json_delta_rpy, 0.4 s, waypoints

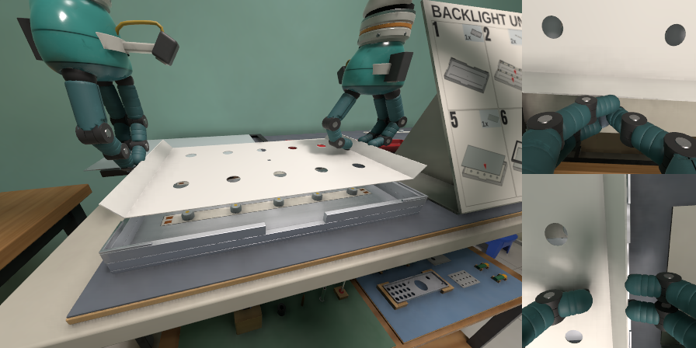R 431 -254 887, -1 -1 -100, -1 -100 1, 24, tips 0 -21 130, 12 20 130, -12 20 131. L 434 91 903, 0 0 -100, -100 0 0, 0, tips 0 6 144, 12 1 144, -12 -13 146. Base. Head -14 26. Camera 190 -23 980, 87 -22 -44, -25 -97 0

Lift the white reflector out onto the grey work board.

{"right": {"position": {"x": 72.9, "y": 43.4, "z": 0.0}, "rotation": {"roll": 0.2, "pitch": -0.2, "yaw": 0.1}, "grip": 0.08, "thumb": {"thumb_x": 0.0, "thumb_y": -1.0, "thumb_z": -0.3}, "index": {"index_x": 0.0, "index_y": -4.3, "index_z": -1.9}, "middle": {"middle_x": 0.0, "middle_y": -4.5, "middle_z": -1.5}}, "left": {"position": {"x": 72.9, "y": 43.4, "z": 0.0}, "rotation": {"roll": -0.2, "pitch": -0.2, "yaw": -0.2}, "thumb": {"thumb_x": 0.0, "thumb_y": -12.1, "thumb_z": -6.1}, "index": {"index_x": 0.0, "index_y": 8.9, "index_z": -4.9}, "middle": {"middle_x": 0.0, "middle_y": 15.9, "middle_z": -6.9}}, "base": {"forward": -0.3, "left": -0.3, "turn_left": 0.0}, "head": {"pan": 0.3, "tilt": -0.1}}
